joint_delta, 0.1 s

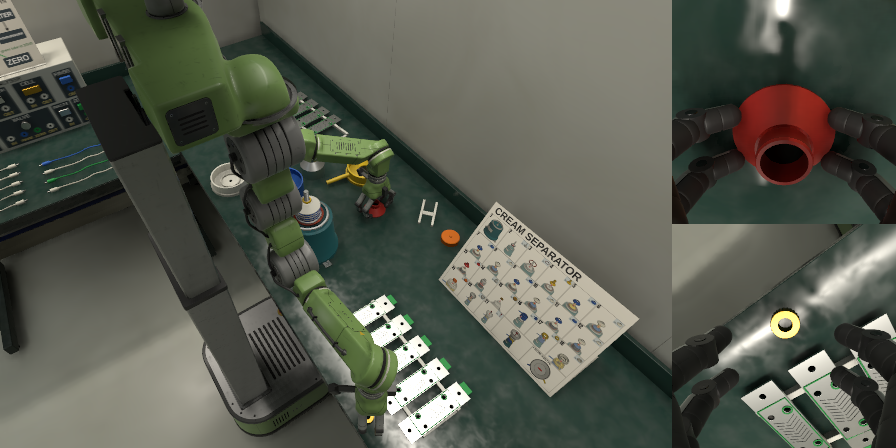R joints 90 -8 16 93 136 125 -9, 84 -540 866, 0 0 -100, 57 83 0, 74, tips 19 -45 146, 18 45 146, -18 45 146, -18 -45 147. L joints -24 21 17 35 155 87 4, 517 7 785, 0 0 -100, 100 9 0, 58, tips 18 37 137, 18 -37 137, -18 -37 137, -18 36 136. Torso joints 839. Base. Camera -136 -773 1919, 34 54 -77, 83 -55 -2

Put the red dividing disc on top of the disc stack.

R499500500500499500501501t500500500i500501500m500501500r500499500 L500504494496503493503498t500499500i500500500m500501500r500499499 B500500500
